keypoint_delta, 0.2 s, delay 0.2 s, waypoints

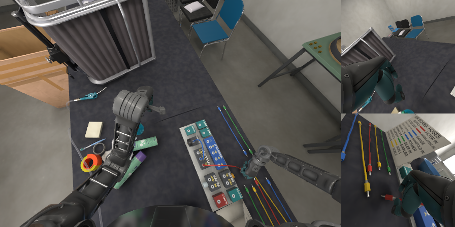R 483 844 -69, -14 99 4, -33 -1 -95, 12, tips 17 28 107, 18 66 108, 6 44 74, -10 40 66. L -91 476 235, 0 100 0, 0 0 -100, 11, tips 18 -28 106, 18 -65 107, 6 -43 75, -10 -41 66. Base. Head 0 69. Camera 895, 0 93 36, 100 0 0

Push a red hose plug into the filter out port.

R501503501502499504499499496t500499500i500501500m501499500r500500500 L500500500500500496500500505t500501500i500500500m500500500r500500500 B500500500
